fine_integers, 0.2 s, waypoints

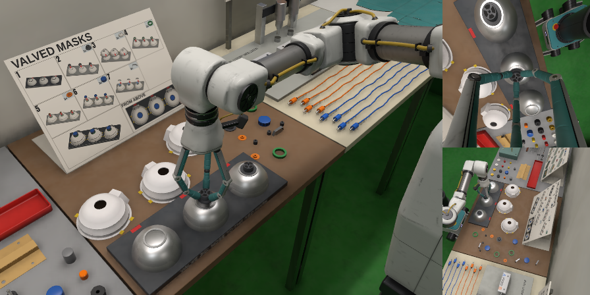R 435 21 83, 0 0 -100, -62 79 0, 20, tips 0 -16 198, 15 9 199, -13 8 199. Base. Camera 11 396 719, 53 -53 -67, -71 -71 0
43544,2107,8301,-10254,29679,-14,1986,0,-1610,19846,1505,876,19880,-1333,783,19903,0,0,0

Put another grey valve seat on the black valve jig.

43569,2220,7705,-10256,29682,-21,501,0,-731,19564,244,170,19408,17,80,19453,-2,-4,-2
